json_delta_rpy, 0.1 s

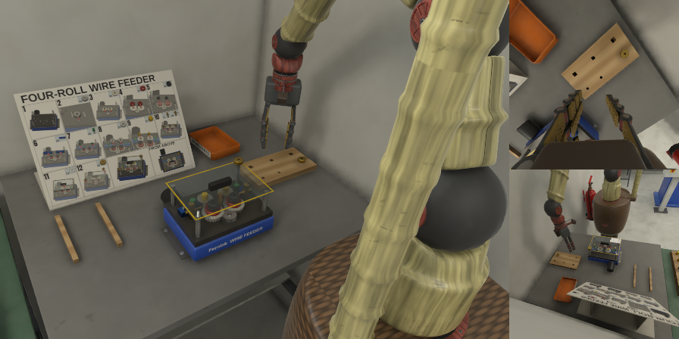R 627 -113 149, 0 1 -100, -51 -86 -1, 50. Base. Camera -198 441 726, 71 -42 -57, -46 -88 8

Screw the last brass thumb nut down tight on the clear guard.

{"arm": {"position": {"x": 5.8, "y": -19.3, "z": -8.9}, "rotation": {"roll": 0.1, "pitch": 0.1, "yaw": 8.0}}}
